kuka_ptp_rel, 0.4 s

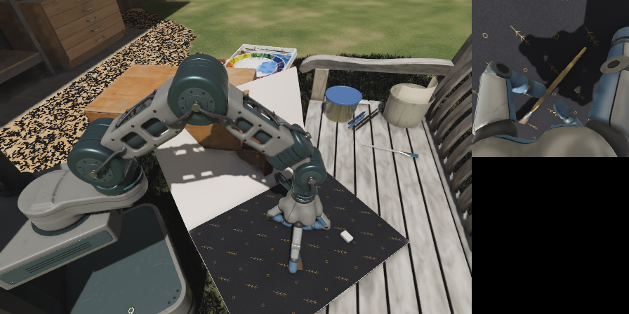R joints 20 9 51 90 0 39 13, 597 -270 19, 0 0 -100, 74 -67 0, 24, tips 0 -22 128, 125 0 138, 0 21 129, -124 0 138. Torso joints 251. Camera 290 -564 705, 30 66 -69, 88 -47 -6

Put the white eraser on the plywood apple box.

PTP_REL {A1 1.60, A2 -1.23, A3 -1.82, A4 -4.26, A5 -0.85, A6 4.88, A7 -6.48}
GRIP(28.8)
